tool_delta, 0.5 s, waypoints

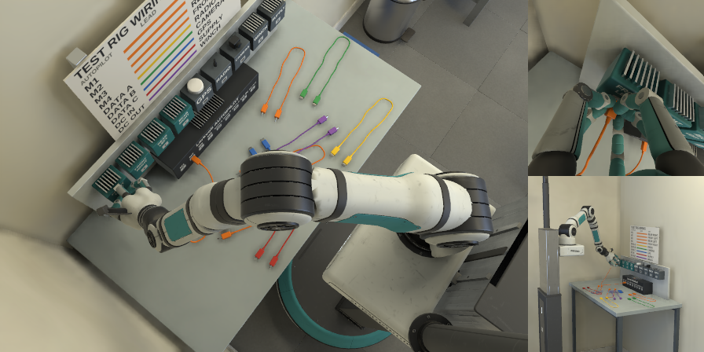R -338 1087 270, -59 64 49, 76 24 60, 18, tips 0 -15 139, 6 -1 133, 7 14 140, -9 19 142, -18 -11 142. Base. Camera 2126, 2 96 29, 100 -2 0

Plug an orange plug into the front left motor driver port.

R495503484502498497505t500495503i508497506m504504503r497501502l497501502 B500500500
